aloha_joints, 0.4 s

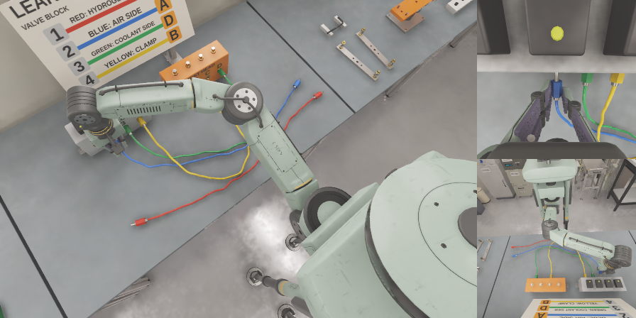R joints 7 109 -92 70 108 -95 64, 761 295 61, 1 0 -100, -1 -100 0, 17. Torso joints 580. Base. Camera 313 264 902, 22 -26 -94, -63 -78 7
[0.129, 1.903, -1.600, 1.223, 1.888, -1.654, 1.114, 0.14, 0.580, 0.000, 0.000, 0.000]

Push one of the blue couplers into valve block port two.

[0.094, 1.889, -1.607, 1.131, 1.879, -1.677, 1.060, 0.00, 0.580, 0.000, 0.000, 0.000]
